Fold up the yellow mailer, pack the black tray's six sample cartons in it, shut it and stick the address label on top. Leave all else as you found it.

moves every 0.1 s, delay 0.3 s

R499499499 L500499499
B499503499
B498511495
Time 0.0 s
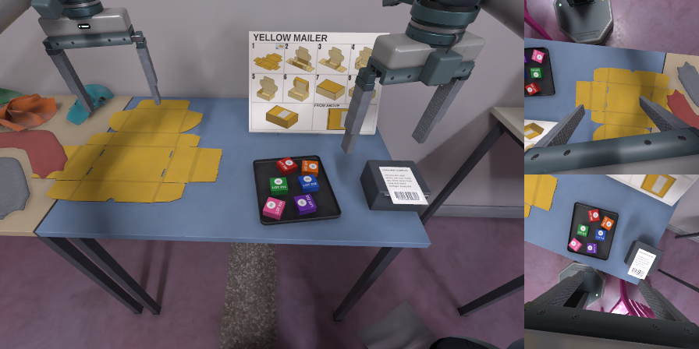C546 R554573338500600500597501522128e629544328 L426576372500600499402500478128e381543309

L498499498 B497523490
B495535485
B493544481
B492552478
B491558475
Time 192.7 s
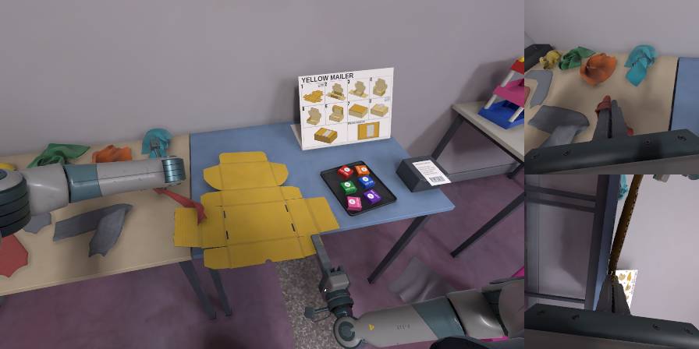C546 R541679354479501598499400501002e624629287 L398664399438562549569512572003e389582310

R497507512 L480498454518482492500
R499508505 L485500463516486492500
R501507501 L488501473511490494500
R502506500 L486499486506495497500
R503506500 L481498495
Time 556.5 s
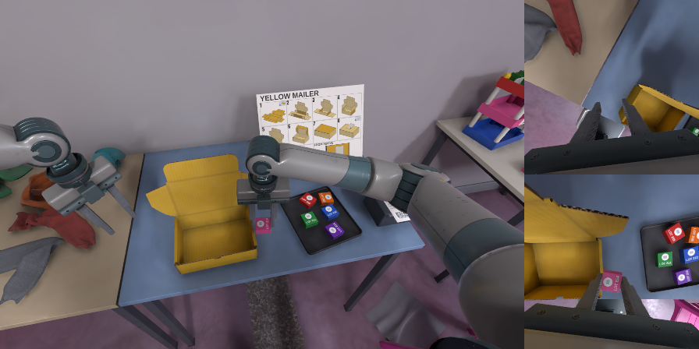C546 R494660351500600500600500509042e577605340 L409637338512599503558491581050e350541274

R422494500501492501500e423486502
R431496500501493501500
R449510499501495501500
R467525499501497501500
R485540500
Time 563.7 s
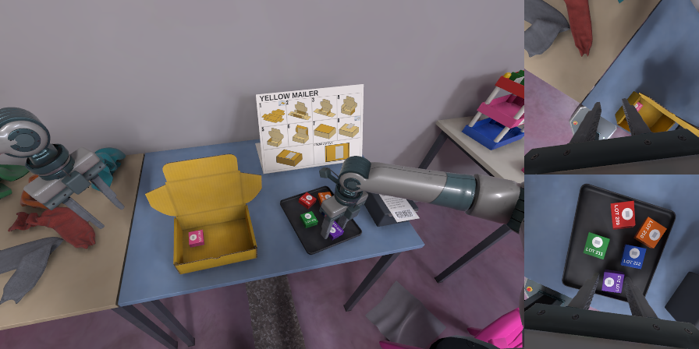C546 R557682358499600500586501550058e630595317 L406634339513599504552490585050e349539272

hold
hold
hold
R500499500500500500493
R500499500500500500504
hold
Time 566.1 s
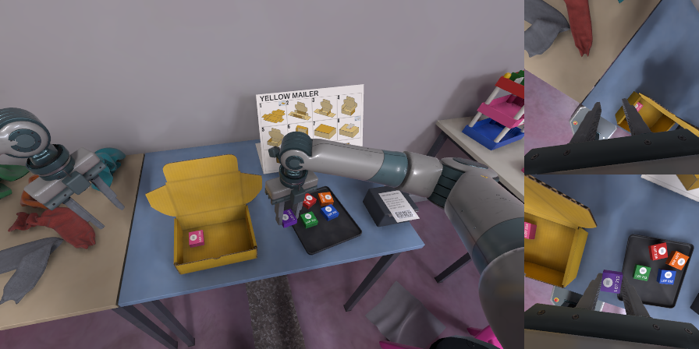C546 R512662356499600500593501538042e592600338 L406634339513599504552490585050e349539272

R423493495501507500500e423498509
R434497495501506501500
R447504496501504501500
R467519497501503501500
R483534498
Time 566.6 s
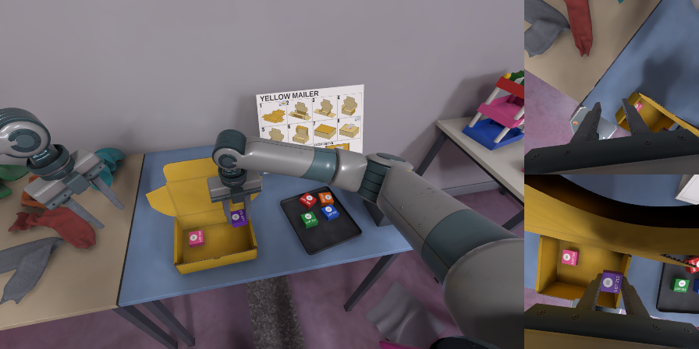C546 R480660355500600499596501529042e563602343 L406634339513599504552490585050e349539272

R494544499
R499545501
R501538500
R501529500
R501519499
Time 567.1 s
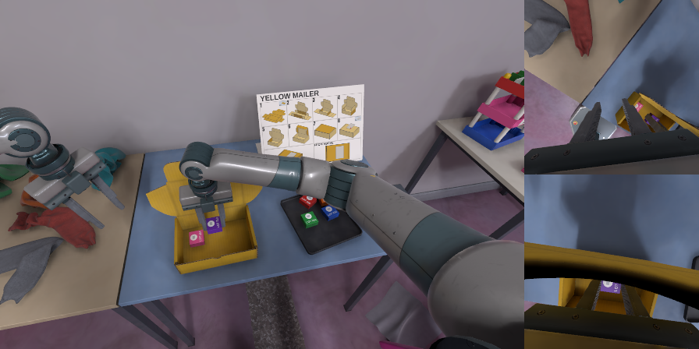C546 R464671354499600500597501524042e548608339 L407634339513599504552490585050e349539272

R501512499
R501506499
R501502499500500500514
R501502499500500500508
hold
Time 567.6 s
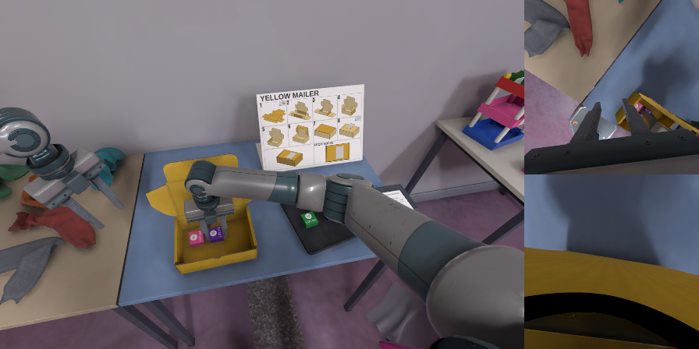C546 R464682354499600500597501525042e548612337 L406634339513599504552490585050e349539272

hold
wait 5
R502498500
hold
hold
hold
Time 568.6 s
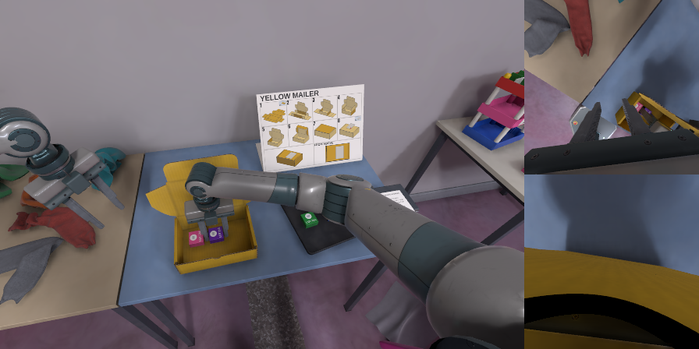C546 R464683354499600500597501525050e548612336 L406634339513599504552490585050e349539272

R501490499
R501479499e500489507
R500459499e500480512
R501445499
R508444500
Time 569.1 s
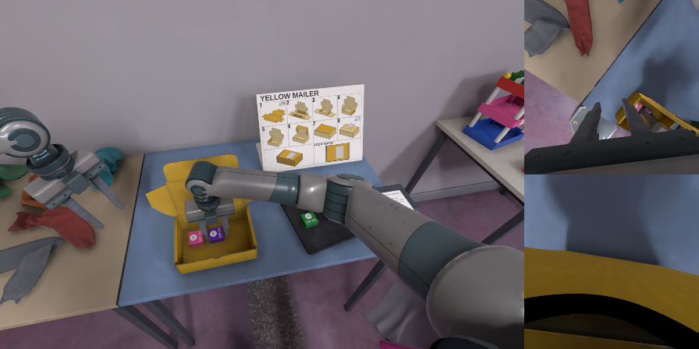C546 R464681354499600500597501525050e548612337 L406634339513599504552490585050e349539272

R519455502500500500505
R538472505
R555485508499500500503
R570494510
R577497512e570493496
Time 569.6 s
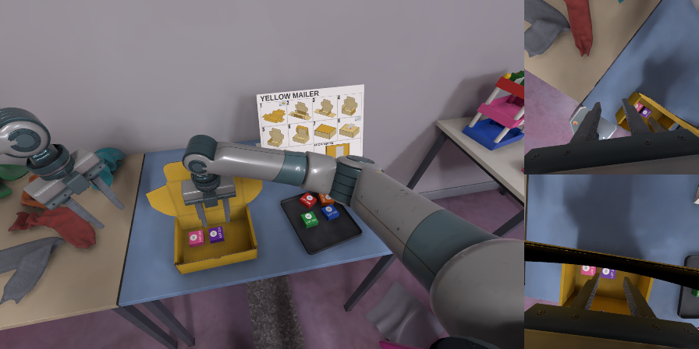C546 R470660355498600501597501525055e555602343 L407634339513599504552490585050e349539272

R580497513
R581497514
R582499513
R581502513500499499500
R577510513500496499500
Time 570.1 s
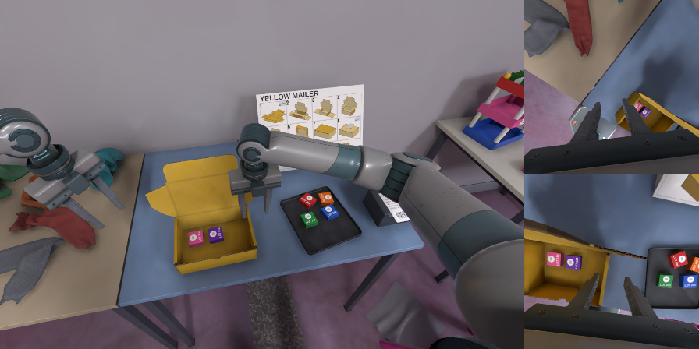C546 R502658361498600500597502525058e586599340 L406634339513599504552490585050e349540272

R569517513500494499500
R551519510500493500500
R533516507500494500500
R517509503
hold
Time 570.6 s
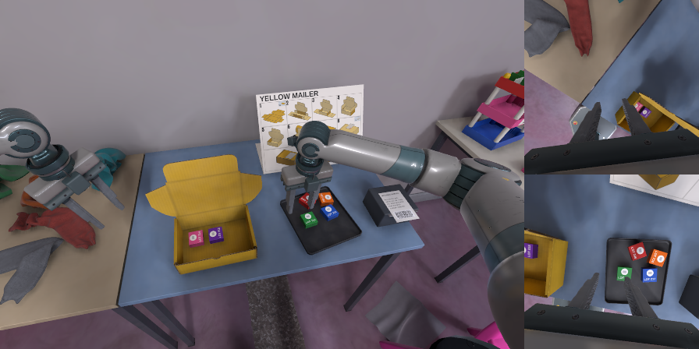C546 R532662366499600500595501530058e608596332 L406634339513599504552490585050e348540272

hold
hold
hold
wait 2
R499499499
hold
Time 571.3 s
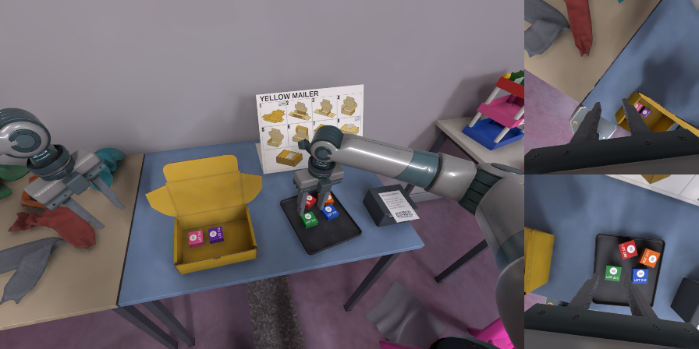C546 R538666368499600500594501534058e615596329 L406634339513599504552490585050e349540272

hold
hold
R501508499
R501517499500499500500e497504500
R502528499
R503533500500499500500
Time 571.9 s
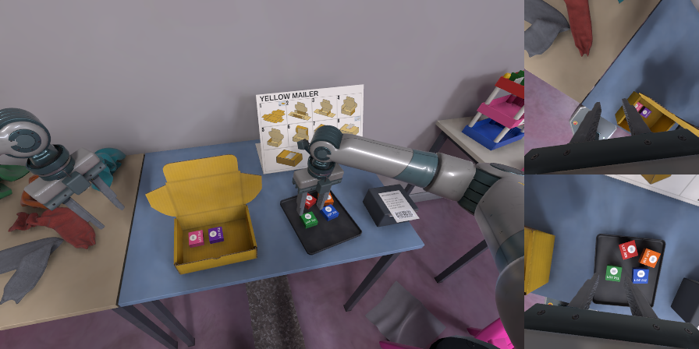C546 R538666368499600500594501534058e614596329 L406634339513599504552490585050e349540272

R502531499500499500500
R502525499
R501517499
R501512498
hold
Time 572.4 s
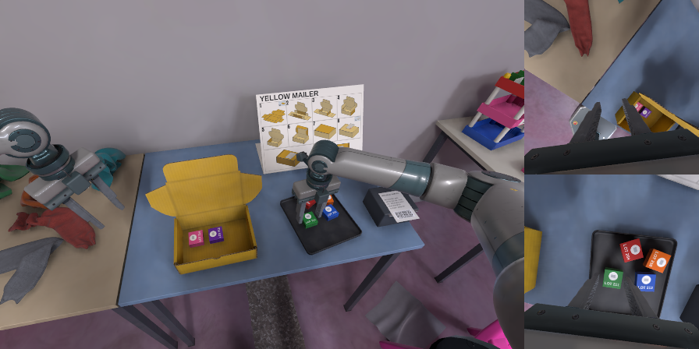C546 R539678368499600499594501535058e613600327 L406634339513599504552490585050e349540272

hold
hold
R500499500500500500478
hold
hold
hold
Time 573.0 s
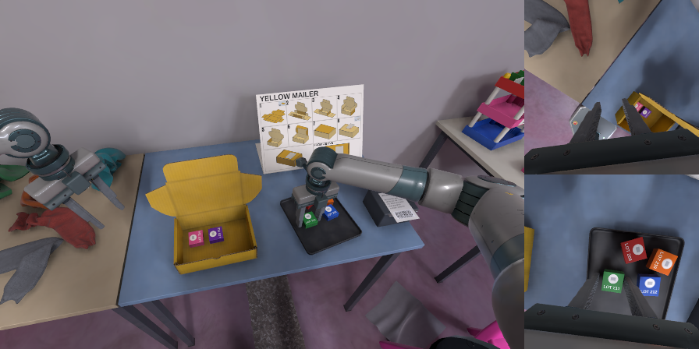C546 R539683368499600500594501535058e613602326 L406634339513599504552490585050e349540272

hold
R501499499501500500493
R501499499501500500504
hold
hold
hold
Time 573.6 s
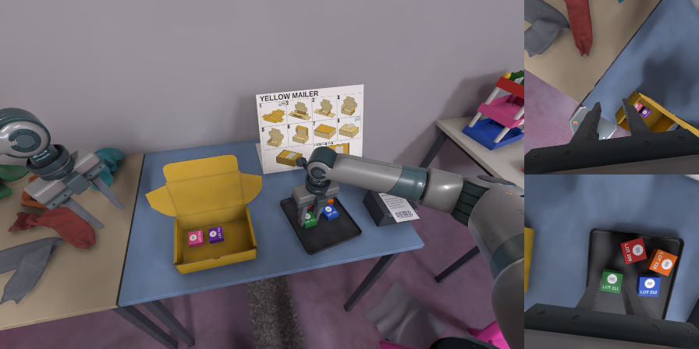C546 R539682368499600500594501535042e613602326 L406634339513599504552490585050e349540272

hold
R500490498
R499479498
R498461498
R495450498499502500500
R483447495499505500500
R468453492499508499500
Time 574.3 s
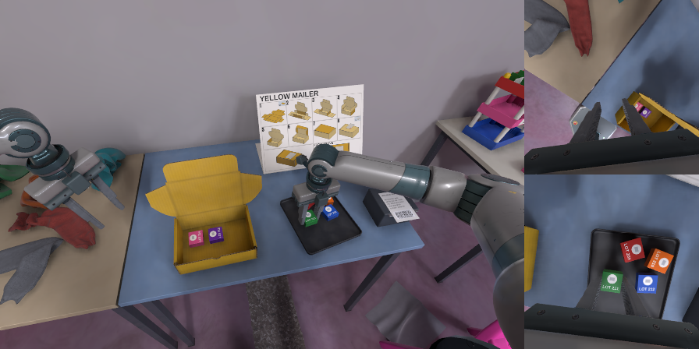C546 R539678368499600501594501535042e613601326 L406634339513599504552490585050e349540272

R450466488499508499500e460498525
R436478486499507499500e447503527
R427488485e438507526
R424493486
R422497486
